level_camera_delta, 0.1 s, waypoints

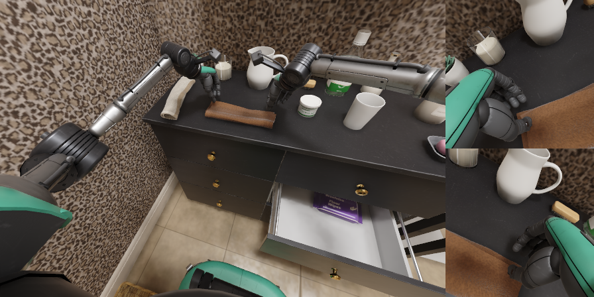R 146 360 494, -21 98 8, 32 -1 95, 22, tips 15 29 125, 21 65 126, 4 65 125, -12 66 121, -28 68 109. L -45 364 562, 22 98 -5, -30 2 -95, 24, tips 15 -28 124, 21 -66 126, 4 -66 125, -13 -67 121, -28 -69 109. Base. Head 18 42. Camera 1266, -4 77 64, 100 5 0

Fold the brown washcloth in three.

R500486499500500500526t500485500i500515500m500514500r500514500l500515500 L500487498500500500525t500514500i500486500m500486500r500486500l501488500 B500501500
